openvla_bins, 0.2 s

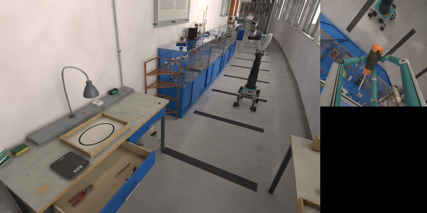R 1199 -1225 3135, -1 87 49, -28 47 -84, 28, tips 0 -26 198, 17 8 197, -14 10 198. Base. Camera 1778, 1 -87 -49

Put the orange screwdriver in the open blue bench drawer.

128 128 128 128 128 128 19 128 128 128 128 128 128 128 128 128 181 128 128
